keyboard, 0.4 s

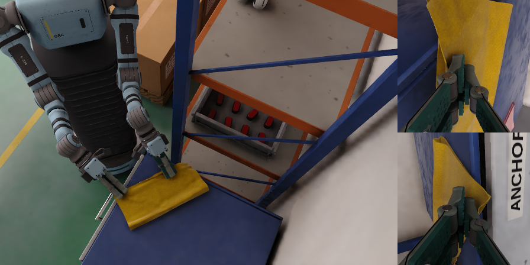R -167 1239 321, 72 43 -54, -35 90 26, 0. L 3 1238 394, 49 62 -61, 39 -79 -48, 0. Camera 2367, 8 91 41, 100 -8 0

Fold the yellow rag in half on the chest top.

R> d3 s5 L> d2 s3
